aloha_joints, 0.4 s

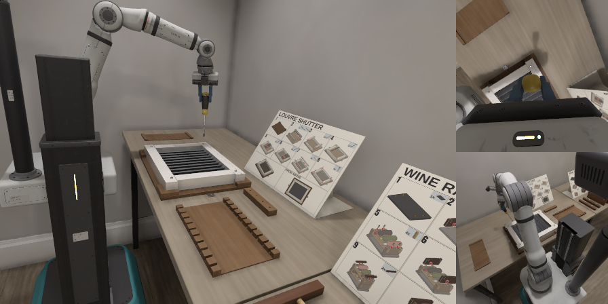R joints 96 15 91 10 68 -73, 38 -532 272, 15 -13 -98, -45 -89 5, 32. Torso joints 429. Base. Camera -1104 -59 445, 83 -45 -32, -45 -89 9
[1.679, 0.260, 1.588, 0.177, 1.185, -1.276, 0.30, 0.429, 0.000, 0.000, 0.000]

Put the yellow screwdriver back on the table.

[1.549, 0.431, 1.375, -0.061, 1.298, -1.223, 0.00, 0.429, 0.000, 0.000, 0.000]
